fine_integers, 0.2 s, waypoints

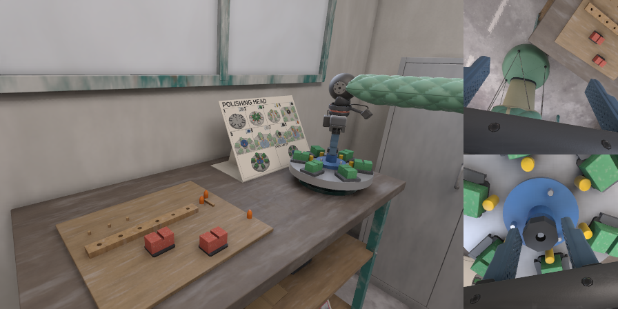R 346 -864 128, 0 0 -100, -13 99 0, 46. L 637 -24 532, 0 0 -100, 0 -100 0, 110. Camera 272 71 401, 42 -84 -33, -89 -46 4
34571,-86386,12779,1997,-31317,4,4632,63723,-2357,53178,-31400,2,15,11000

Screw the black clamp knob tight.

34626,-86350,12688,5530,-30881,-6,4632,63774,-2378,53144,-31392,-5,27,11000
